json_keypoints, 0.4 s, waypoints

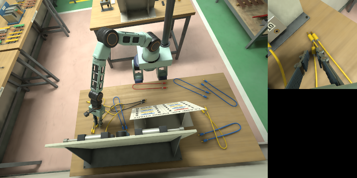R 510 -465 25, 43 -25 -87, -51 -86 -1, 26. Base. Camera 737 -106 967, -46 -6 -89, 8 99 -11
{"arm": {"points": [458.4, -435.4, 129.0, 521.3, -445.2, 24.8, 498.1, -484.6, 24.5]}, "base": [0.0, 0.0, 0.000]}

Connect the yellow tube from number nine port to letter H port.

{"arm": {"points": [461.1, -438.3, 125.9, 517.4, -459.2, 21.5, 507.2, -476.4, 21.4]}, "base": [-0.1, 0.0, 0.000]}
